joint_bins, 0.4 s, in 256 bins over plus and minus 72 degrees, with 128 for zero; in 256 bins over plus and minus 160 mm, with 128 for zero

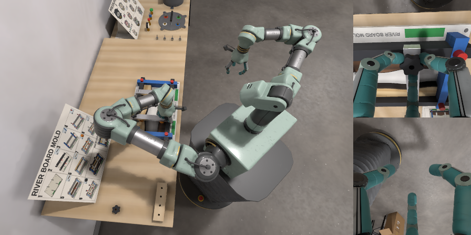R joints 118 76 -108 132 -116 113 -55, 334 -355 170, 0 1 -100, -29 -96 -1, 64, tips 0 -40 147, 35 20 147, -35 20 146. L joints 109 31 -116 127 -110 80 -127, 378 120 95, 0 0 -100, -96 28 0, 27, tips 0 21 145, 18 -13 145, -20 -10 146. Torso joints 380. Base. Camera 6 358 1002, 34 -27 -90, -65 -76 -1

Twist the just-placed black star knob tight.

128 128 128 128 128 128 128 115 128 128 128 128 128 128 128 128 128 126 128 130 129 126 131 150 22 127 127 128 129 129 128 129 127 128 128 128 128 128
